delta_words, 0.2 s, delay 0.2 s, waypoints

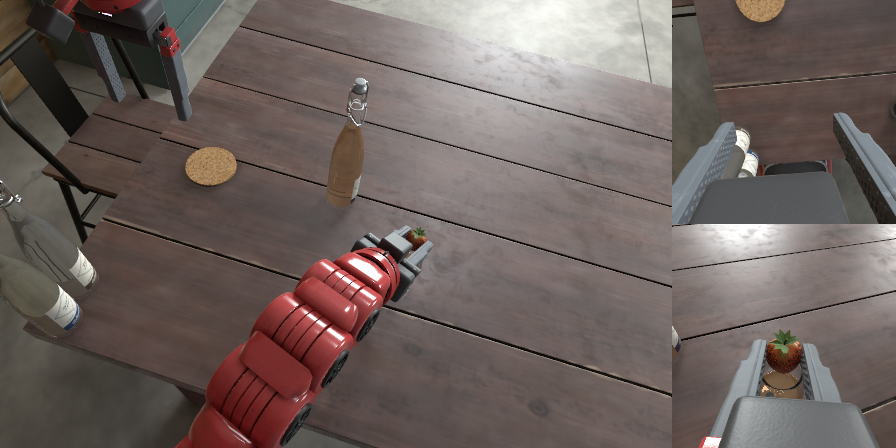R 165 547 328, 54 53 65, 77 0 -64, 28. L -197 404 428, 0 100 0, 96 0 -28, 80. Camera 713, 8 84 54, 100 -9 0

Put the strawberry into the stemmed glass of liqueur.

R left 1 down 12 tipaway 0 close 1 L right 0
